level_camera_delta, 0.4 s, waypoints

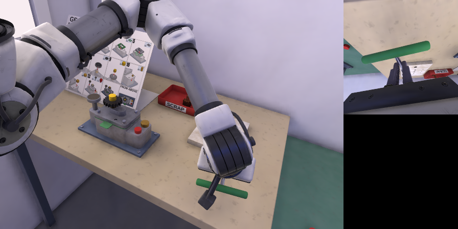R 166 441 391, 25 81 53, -94 7 34, 9. Base. Camera 517, 4 58 81, 100 -7 0

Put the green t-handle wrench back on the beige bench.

R499531495510508504491
